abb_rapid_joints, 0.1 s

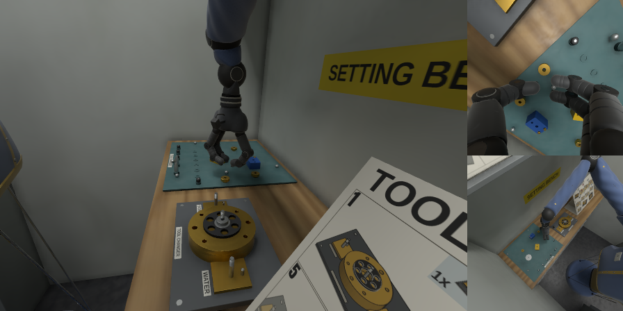R joints 118 30 -121 113 -66 15 55, 700 -128 61, 0 -1 -100, -43 90 -1, 17, tips 0 -21 159, 15 19 160, -15 19 160. Torso joints 617. Camera 394 -649 328, 49 79 -37, 86 -51 5
MoveAbsJ [117.8,29.6,-121.2,113.5,-66.1,15.3,54.7], vmax, fine, tool0;
g_MoveTo 17.1;
Set_thumb [0.0,-20.6,158.6];
Set_index [15.2,18.7,159.7];
Set_middle [-15.2,19.3,160.2];
Set_torso [617.1];

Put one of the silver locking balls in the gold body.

MoveAbsJ [116.3,26.9,-120.8,110.8,-65.3,14.9,55.4], vmax, fine, tool0;
g_MoveTo 17.2;
Set_thumb [0.0,-20.8,158.7];
Set_index [15.2,18.4,159.6];
Set_middle [-15.2,20.0,160.1];
